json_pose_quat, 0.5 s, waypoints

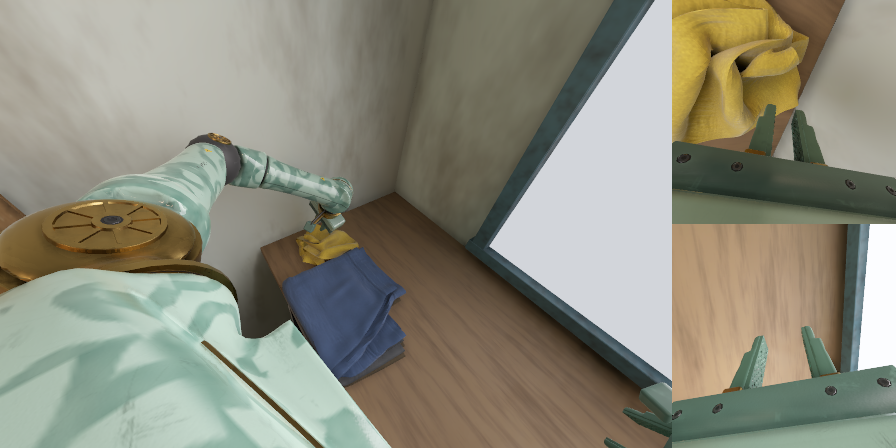R 423 -176 992, 42 18 -89, 91 0 42, 40. L 451 525 853, 7 46 -89, 3 89 46, 20. Base. Head 48 45. Camera 103 61 1429, 47 53 -71, 74 -67 0
{"right": {"position": [0.423, -0.176, 0.992], "rotation": [0.092, 0.673, 0.702, 0.213], "gripper": 0.040}, "left": {"position": [0.451, 0.525, 0.853], "rotation": [0.032, 0.021, 0.971, 0.237], "gripper": 0.020}, "base": [0.000, 0.000, 0.000], "head": [0.839, 0.784]}

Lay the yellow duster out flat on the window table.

{"right": {"position": [0.423, -0.176, 0.991], "rotation": [0.092, 0.668, 0.707, 0.214]}, "left": {"position": [0.456, 0.537, 0.840], "rotation": [0.027, 0.067, 0.963, 0.260]}}
